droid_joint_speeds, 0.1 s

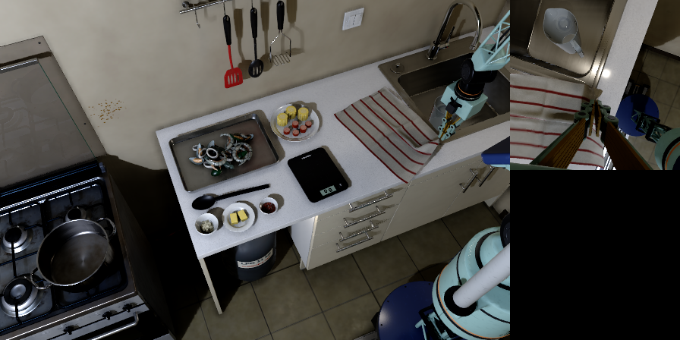R joints 17 33 132 0 16 62, 562 -165 149, 0 0 -100, -98 -19 0, 2. Torso joints 230. Base. Camera -175 873 1537, 52 -17 -84, -36 -93 -3

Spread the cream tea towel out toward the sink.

[-0.16, -0.06, -0.45, -0.01, 0.52, 0.17, 1.00, 0.000, 0.000, 0.000, 0.00]
